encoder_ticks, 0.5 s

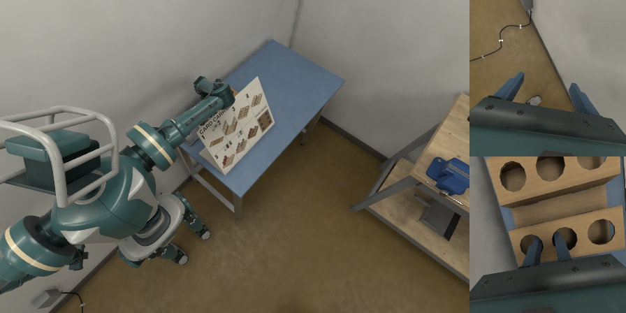R joints 96 98 -130 83 -106 53 87, 262 -681 883, 1 -28 -96, -100 1 -1, 26. L joints 41 58 -122 97 1 -48 -26, 225 383 667, 26 22 -94, 76 -65 5, 90. Torso joints 490. Base. Camera -418 -126 1975, 29 -31 -90, -75 -66 -2
3139,3160,567,2996,840,2647,3039,26,2512,2711,656,3152,2063,1504,1749,90,490,0,0,2048

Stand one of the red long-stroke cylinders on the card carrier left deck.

3116,3177,622,3009,842,2676,3024,44,2510,2709,656,3147,2061,1506,1752,90,492,0,0,2048
